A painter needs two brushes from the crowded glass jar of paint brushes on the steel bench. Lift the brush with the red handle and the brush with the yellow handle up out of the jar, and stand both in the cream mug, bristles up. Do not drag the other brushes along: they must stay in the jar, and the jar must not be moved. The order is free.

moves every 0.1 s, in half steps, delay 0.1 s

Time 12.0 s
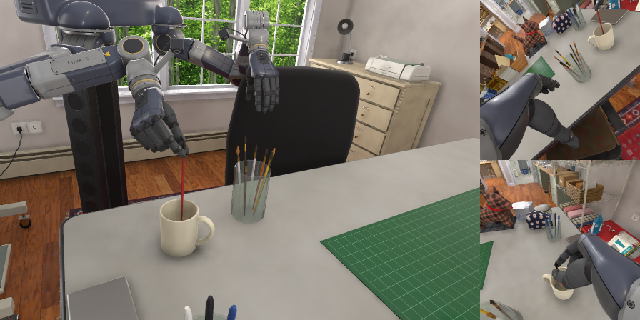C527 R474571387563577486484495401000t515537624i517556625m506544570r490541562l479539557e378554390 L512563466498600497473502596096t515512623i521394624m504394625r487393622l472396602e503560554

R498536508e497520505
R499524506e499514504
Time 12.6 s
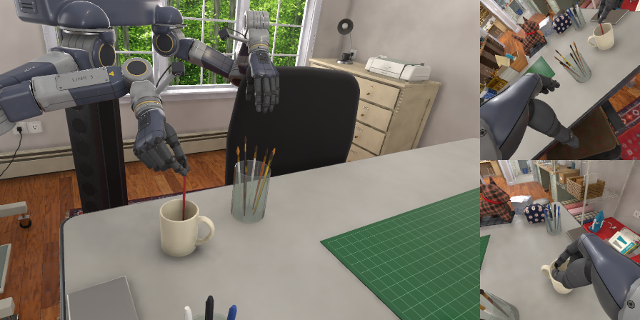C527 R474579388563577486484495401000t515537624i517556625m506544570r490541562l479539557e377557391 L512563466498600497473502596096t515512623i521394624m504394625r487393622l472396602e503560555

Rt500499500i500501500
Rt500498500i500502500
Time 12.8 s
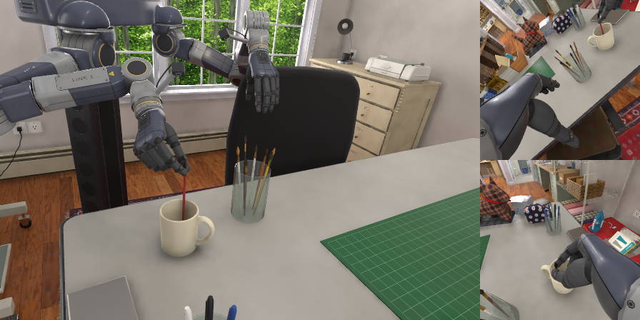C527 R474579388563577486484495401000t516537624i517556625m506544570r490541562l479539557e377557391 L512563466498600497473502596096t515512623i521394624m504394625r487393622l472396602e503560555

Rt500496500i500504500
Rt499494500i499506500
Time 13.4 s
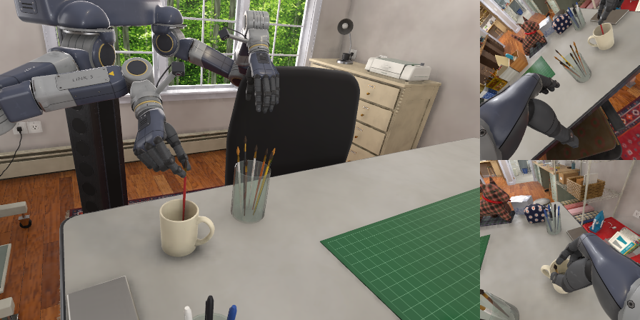C527 R474579388562577486484495401009t515530624i515564625m506544573r490541565l479539559e377557391 L512563466498600497473502596096t515512623i521394624m504394625r487393622l472396602e503560554

hold
hold
R493492504
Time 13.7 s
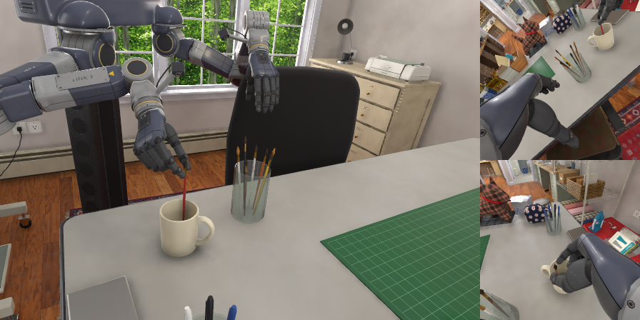C527 R474579388562577486484495401010t515529624i515565626m506544574r490541566l479539560e377557391 L512563466498600497473502596096t515512623i521394624m504394625r487393622l472396602e503560554

R487482505
R475464509
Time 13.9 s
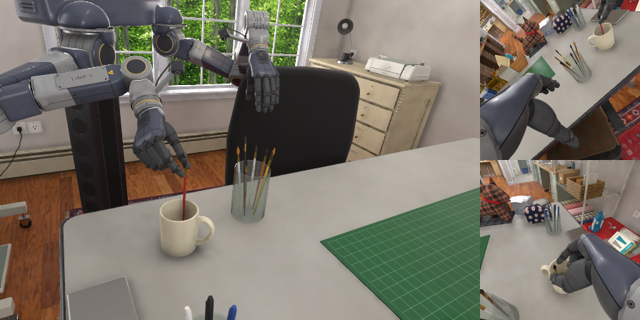C527 R473577388562577486484495401010t515529624i515564626m506544574r490541566l479539560e376557391 L512563466498600497473502596096t515512623i521394624m504394625r487393622l472396602e503560554

R469450511t500503500i500497500e484474500
R475444513500498500500i500496499r500500499l500500499e488468497
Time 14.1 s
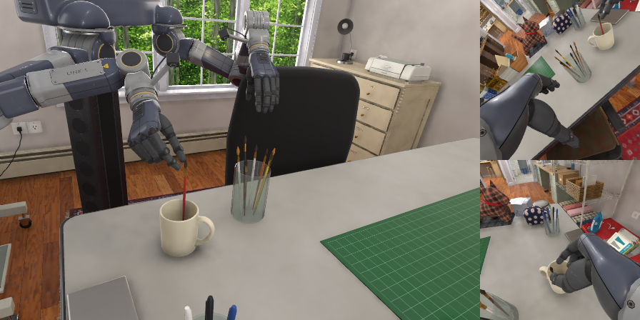C527 R469572389563577486484495401009t515530624i515564626m506544574r490541566l479539560e374554391 L512563466498600497473502596096t515512623i521394624m504394625r487393622l472396602e503560554

R487446513500494500500i500497500r500499500l501500500e497472497
R515460514504482499500t500502499i501496499l500500499e503484497
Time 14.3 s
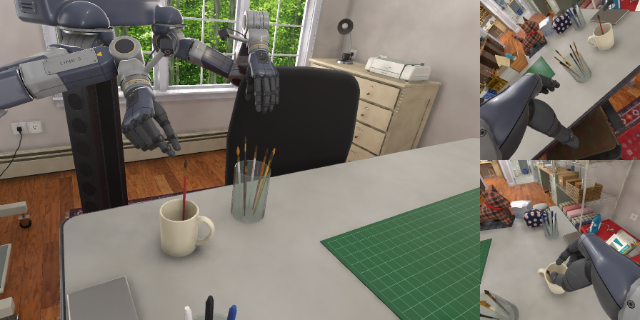C527 R468566390563577487486495401006t515532624i515561625m506544574r490541565l479539559e373551391 L512563466498600497473502596096t515512623i521394624m504394625r487393622l472396602e503560554

R542476512508472500500t500501500i500501500l500500501
R563486512508466500500i500501500
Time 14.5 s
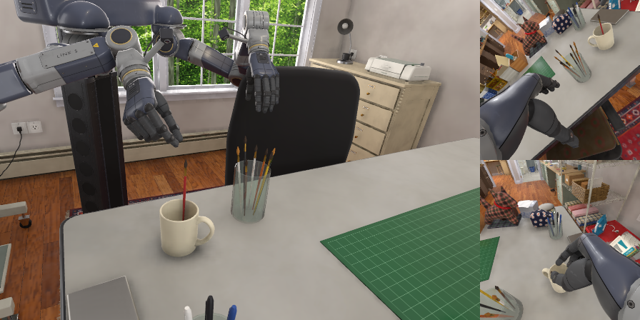C527 R472563392564577496496499400004t515533624i516560625m506544574r490540566l478539559e374550390 L512563467498600497473502596096t515512623i521394624m504394625r487393622l472396602e504560554

R573490513509464498500
R577494514511464498500m500499501e540502489
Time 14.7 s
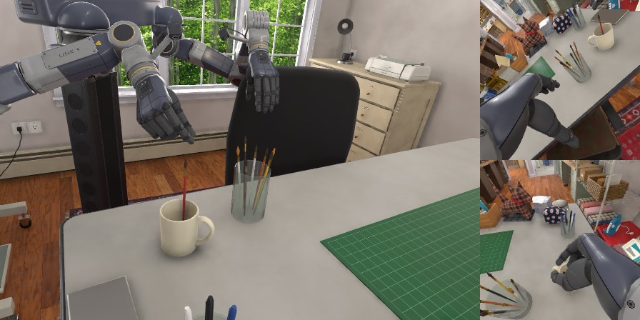C527 R481562393563577508509502400005t515533624i516561625m506544574r490540566l478539560e378551389 L512563466498600497473502596096t515512623i521394624m504394625r487393622l472396602e504560554

R579494514511464498500e546498488
R578498516509466498500e550504489
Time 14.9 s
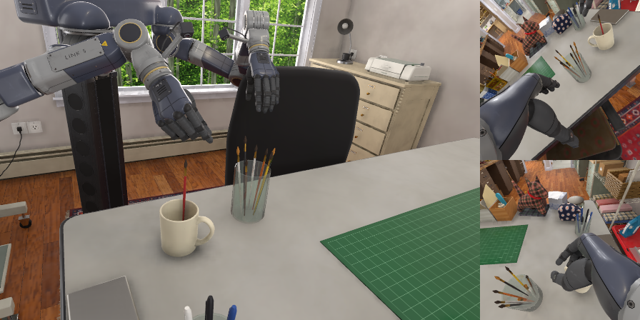C527 R489561395561576519523506403005t515533624i516561625m506544575r490540566l478539560e383551388 L512563466498600497473502596096t515512623i521394624m504394625r487393622l472396602e504560554

R577504514509466498500e551510491
R575512513508468500500e553508492
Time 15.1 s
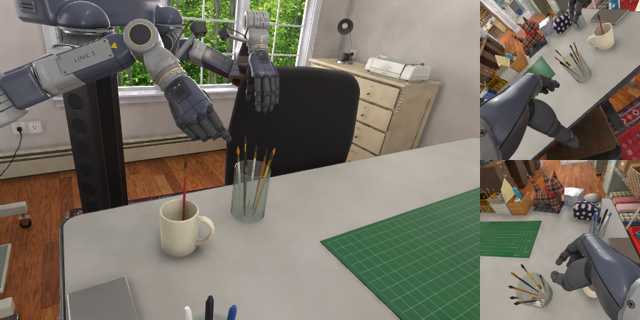C527 R498561397559575530535509407005t515533624i516561625m506543575r490540566l478539560e388551387 L512563466498600497473502596096t515512623i521394624m504394625r487393622l472396602e503560555

R573518515506472499500
R566524515504480499500
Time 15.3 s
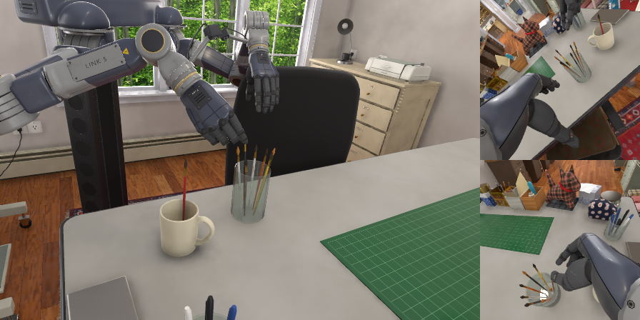C527 R506563398555574538545512412004t515533624i516561625m506543575r490540566l478539560e394552386 L512563466498600497473502596096t515512623i521394624m504394625r487393622l472396602e504560554

R558530513504488499500
R543526510502494499500
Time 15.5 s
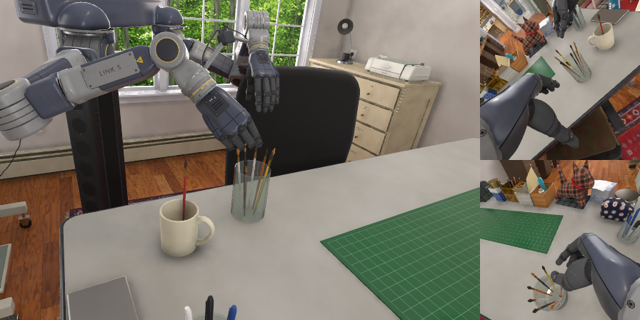C527 R513566400553574542550514414004t515533624i516561625m506543575r490540566l478539560e400554386 L512563466498600497473502596096t515512623i521394624m504394625r487393622l472396602e504560554

R525516508500496500500
R509508504
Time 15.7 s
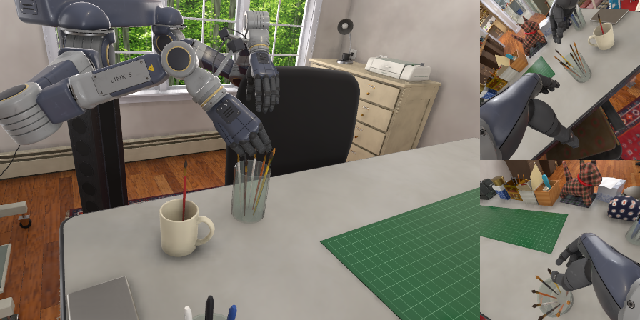C527 R516568400552574543551514415004t515533624i516561625m506543575r490540566l478539560e402555386 L512563466498600497473502596096t515512623i521394624m504394625r487393622l472396602e504560554

hold
hold
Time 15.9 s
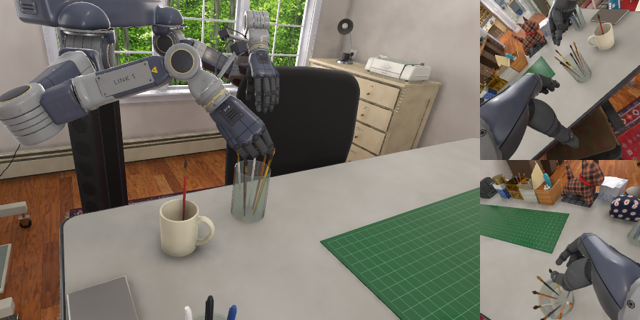C527 R516568400552574543551514415004t515533624i516561625m506543575r490540566l478539560e403555386 L512563466498600497473502596096t515512623i521394624m504394625r487393622l472396602e504560554

hold
R499504504
R501510504e500500500
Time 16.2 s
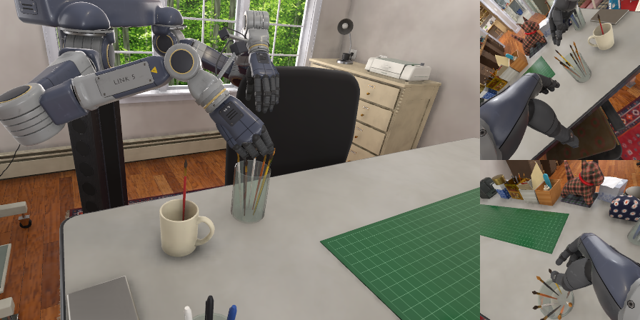C527 R516569401552574543551514415004t515533624i516561625m506543575r490540566l478539560e403556386 L512563466498600497473502596096t515512623i521394624m504394625r487393622l472396602e504560554

R503516507e501506502
R504522509e503510503
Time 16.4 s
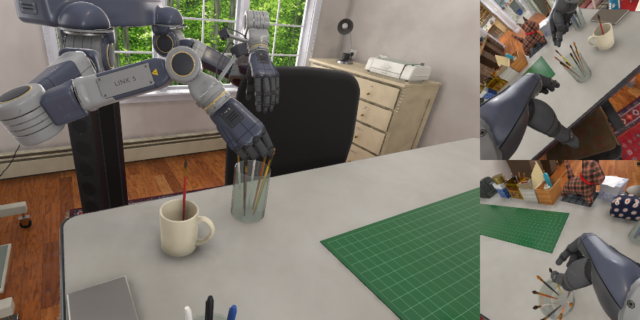C527 R517570401552574543551514415004t515533624i516561625m506543575r490540566l478539560e403556386 L512563466498600497473502596096t515512623i521394624m504394625r487393622l472396602e503560554

R507528514e505514503
R507528512e507514504
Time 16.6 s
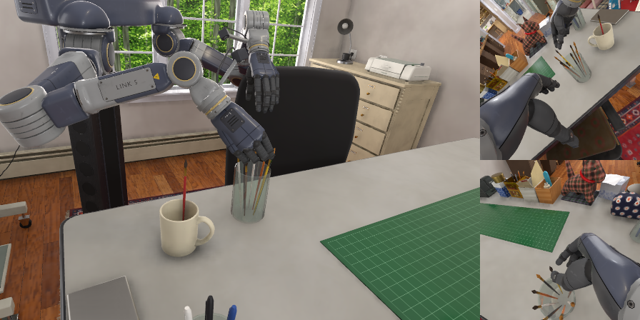C527 R517574402552574543551514415004t515533624i516561625m506543575r490540566l478539560e403557387 L512563466498600497473502596096t515512623i521394624m504394625r487393622l472396602e503560555

R507526512
R506526512
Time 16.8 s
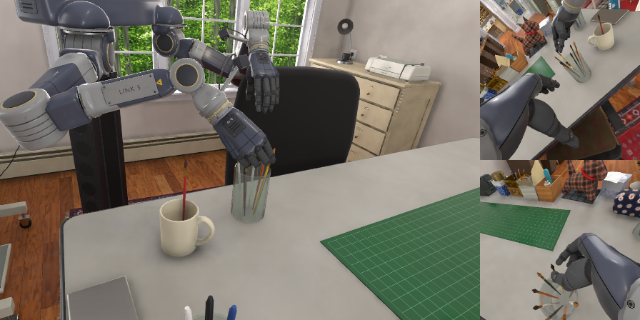C527 R518577403552574543551514415004t515533624i516561625m506543575r490540566l478539560e404559387 L512563466498600497473502596096t515512623i521394624m504394625r487393622l472396602e503560555

R504518509
R503512507
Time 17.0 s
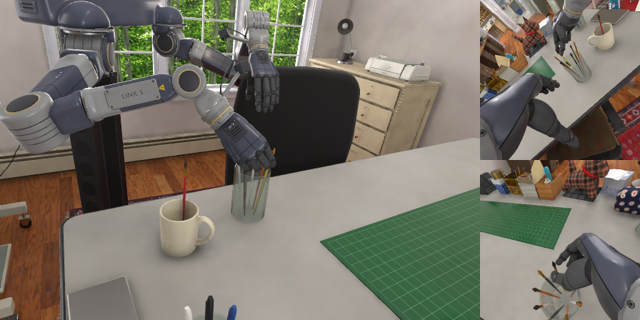C527 R519579404552574543551514415004t515533624i516561625m506543575r490540566l478539560e404560388 L512563466498600497473502596096t515512623i521394624m504394625r487393622l472396602e503560555

hold
hold
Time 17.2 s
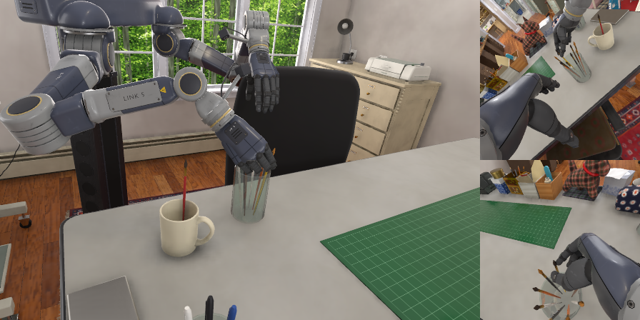C527 R519580404552574543551514415004t515533624i516561625m506543575r490540566l478539560e405561388 L512563466498600497473502596096t515512623i521394624m504394625r487393622l472396602e503560555

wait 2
R499498504t499504500i500496500
Ri500495500
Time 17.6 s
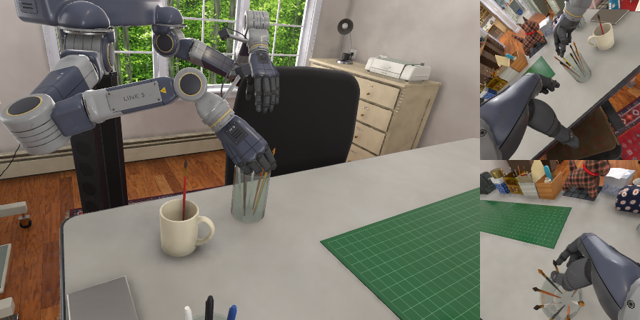C527 R519580404552574543551514415003t515533624i516561626m506543575r490540566l478539560e405561388 L512563466498600497473502596096t515512623i521394624m504394625r487393622l472396602e503560555

R499500504t500501500i500499500
Rt501503499i501497499m500500498r500501499l501500498
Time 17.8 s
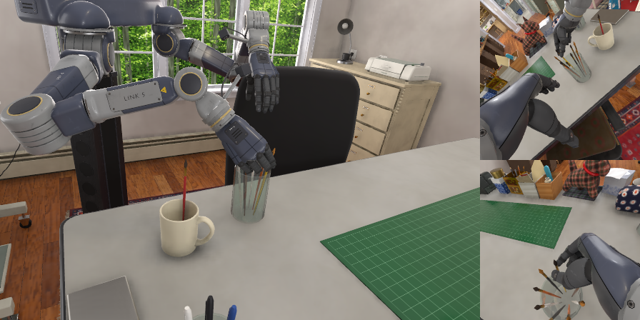C527 R519580404552574543551514415000t515536624i516558626m506543575r490540566l478539560e405561388 L512563466498600497473502596096t515512623i521394624m504394625r487393622l472396602e503560555

Rt500502500i500499500m500500499r500501500l501500500
Rt500502499i500497499m500500499r500500499l500500499
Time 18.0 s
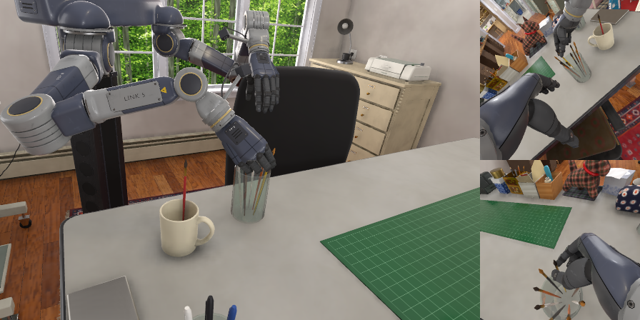C527 R519580404552574543551514415000t515537624i516557625m506543574r490540565l479539559e405561388 L512563466498600497473502596096t515512623i521394624m504394625r487393622l472396602e503560555

Rt500501500m500500498r500500499l500500499
Rr500500498l500500498
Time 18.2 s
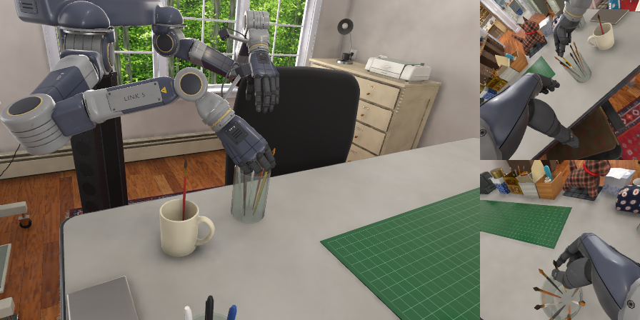C527 R519580404552574543551514415000t515537624i516556625m506543573r490540565l479539559e405561388 L512563466498600497473502596096t515512623i521394624m504394625r487393622l472396602e503560555

Rt500502500i500499500m500500498
R498498501m500500498r500500498l500501498
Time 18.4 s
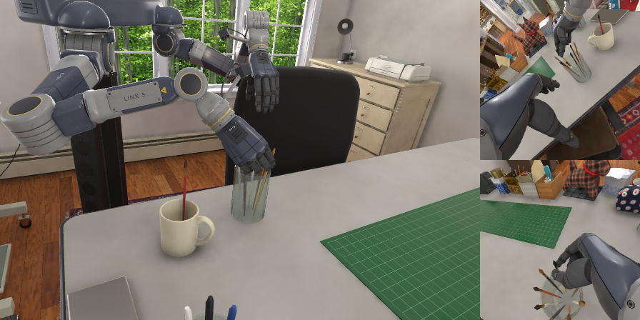C527 R519580404552574543551514415000t515537624i516556625m506544572r490540564l479539558e405561388 L512563466498600497473502596096t515512623i521394624m504394625r487393622l472396602e503560555

R498490501
R497478503
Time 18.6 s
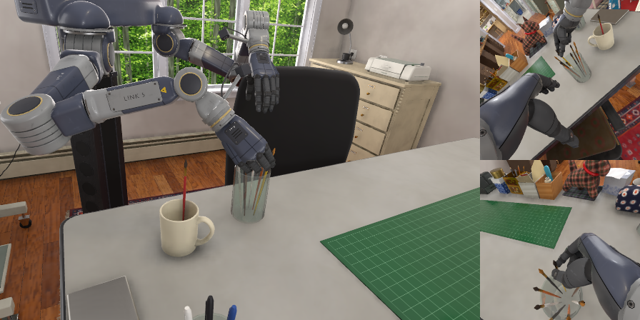C527 R519579404552574543551514415000t515537624i516556625m506544571r490540563l479540557e405561388 L512563466498600497473502596096t515512623i521394624m504394625r487393622l472396602e503560555

R499460504i500498499
R499444504e512464491
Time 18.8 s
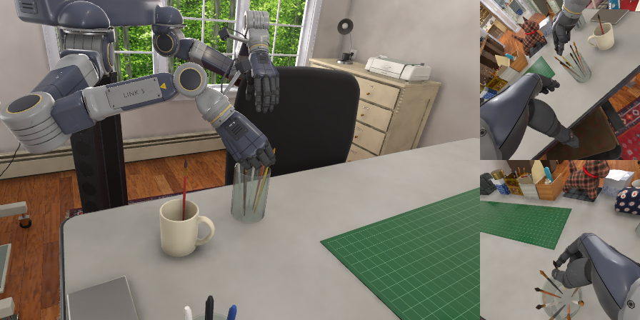C527 R519575404552574543551514415000t515537624i516556625m506544570r490540562l478540556e405559387 L512563466498600497473502596096t515512623i521394624m504394625r487393622l472396602e503560555

R500424502e515450489
R500408502i500498500e517442490
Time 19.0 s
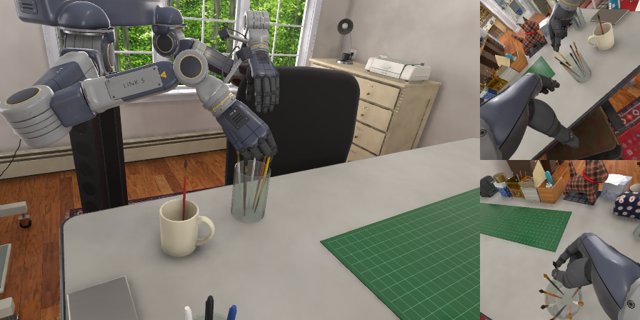C527 R519567404552574543551514415000t515537624i516556625m506544570r490540562l478540556e407553386 L512563466498600497473502596096t515512623i521394624m504394625r487393622l472396602e503560554

R499400504e520440492
R497398503e523440497
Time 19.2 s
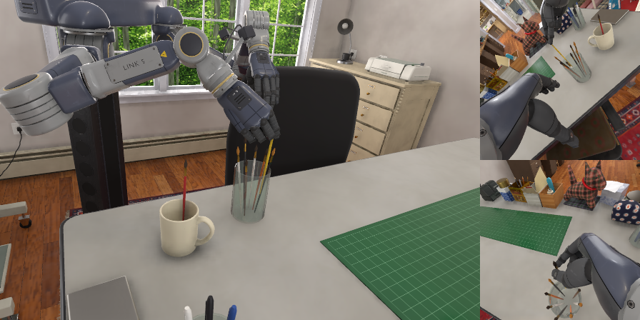C527 R519556404552574543551514415000t515537624i516556625m506544570r490540562l478540556e409547385 L512563466498600497473502596096t515512623i521394624m504394625r487393622l472396602e503560554

R497398503e525438500
R497402503t500503499e522440501 Le502502500
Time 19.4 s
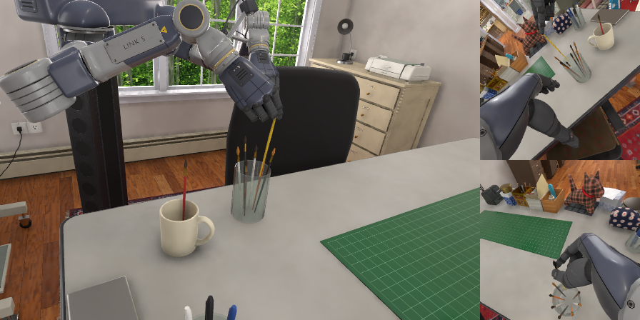C527 R519545404552574543551514415000t515537624i516556625m506544570r490540562l478540556e411540385 L512563466498600497473502596096t515512623i521394624m504394625r487393622l472396602e503559555

R499414504e521448505
R500428502e519456506
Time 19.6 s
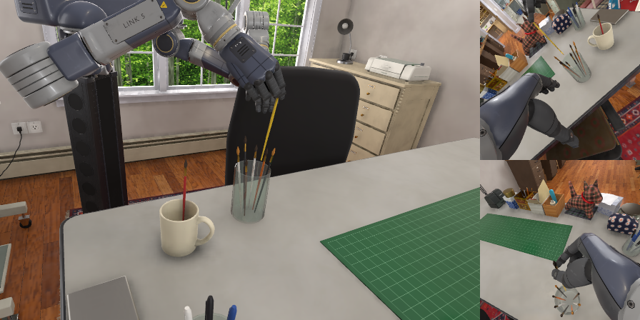C527 R519535404552574543551514415000t515538624i516556625m506544570r490540562l478540556e413534385 L512563466498600497473502596096t515512623i521394624m504394625r487393622l472396602e504560555

R500452502
R499470504
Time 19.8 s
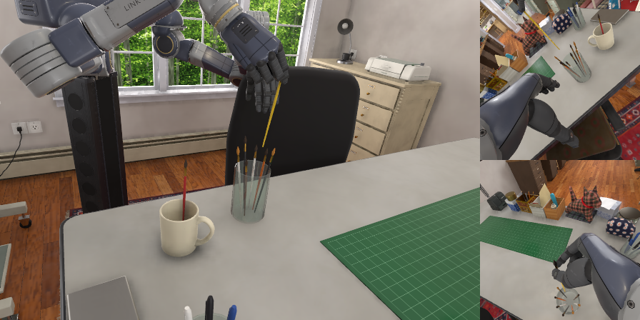C527 R519529404552574543551514415000t515538624i516556625m506544570r490540562l478540556e414530386 L512563466498600497473502596096t515512623i521394624m504394625r487393622l472396602e504560554

R497486503
R498496501
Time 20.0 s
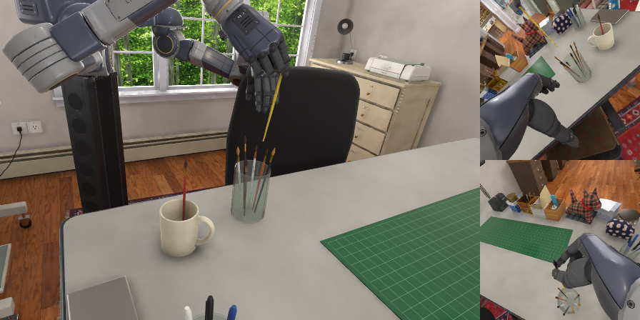C527 R519527405552574543551514415000t515538624i516556625m506544570r490540562l478540556e415529386 L512563466498600497473502596096t515512623i521394624m504394625r487393622l472396602e504560554

hold
hold
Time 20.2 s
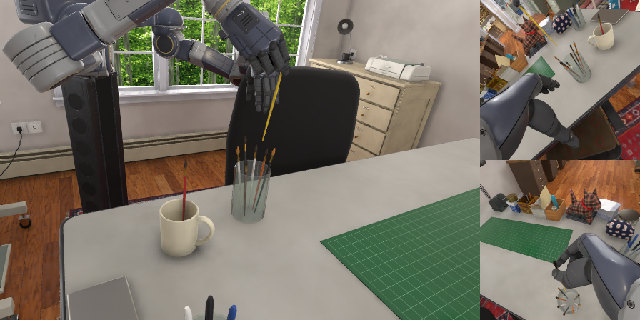C527 R519527404552574543551514415000t515538624i516556625m506544570r490540562l478540556e415529386 L512563466498600497473502596096t515512623i521394624m504394625r487393622l472396602e504560554

hold
hold
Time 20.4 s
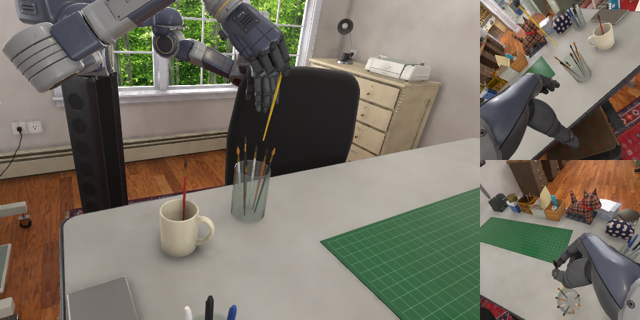C527 R519528404552574543551514415000t515538624i516556625m506544570r490540562l478540556e415529386 L512563466498600497473502596096t515512623i521394624m504394625r487393622l472396602e504560554

R490500498498502500500
R479500491498506500500
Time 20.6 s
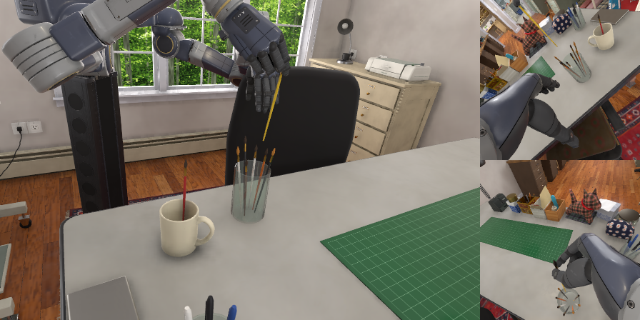C527 R519528404552574543551513415000t515538624i516556625m506544570r490540562l478540556e414529386 L512563466498600497473502596096t515512623i521394624m504394625r487393622l472396602e504560554

R464500479499512498500
R450502468499516498500
